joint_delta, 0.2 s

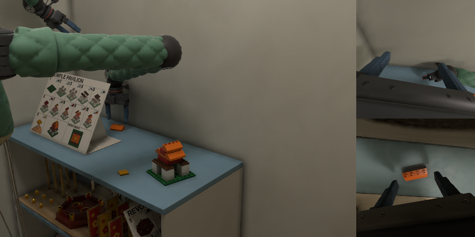R joints 86 13 -107 90 -95 72 -122, 744 124 58, 0 0 -100, 35 -94 0, 82. L joints 152 -14 146 130 114 52 66, 705 382 439, 75 -18 -64, -8 -98 18, 110. Torso joints 692. Base. Camera -311 -1281 643, 68 66 -32, 69 -72 -1

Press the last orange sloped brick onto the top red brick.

R497497499498496497504500 B500500500
